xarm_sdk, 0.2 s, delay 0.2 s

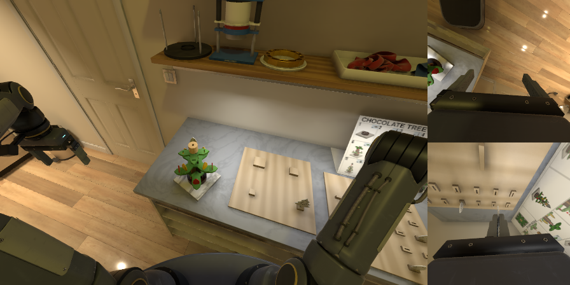R 364 -752 991, -8 -57 -82, 99 -14 0, 2. L 400 463 1164, 0 0 -100, 0 100 0, 110. Base. Camera 54 -3 1585, 70 -2 -71, -3 -100 0
right.set_servo_cartesian([363.9, -751.5, 991.0, 180.0, 34.8, 81.9])
right.set_gripper_position(18)
left.set_servo_cartesian([399.9, 462.8, 1163.6, 179.9, -0.1, -180.0])
left.set_gripper_position(850)
base.move(0.0, 0.0, 0.0)

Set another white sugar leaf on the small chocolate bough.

right.set_servo_cartesian([395.7, -677.1, 1000.6, 179.9, 34.5, 97.8])
right.set_gripper_position(38)
left.set_servo_cartesian([399.9, 462.8, 1163.6, 180.0, -0.1, -180.0])
base.move(0.0, 0.1, 0.0)
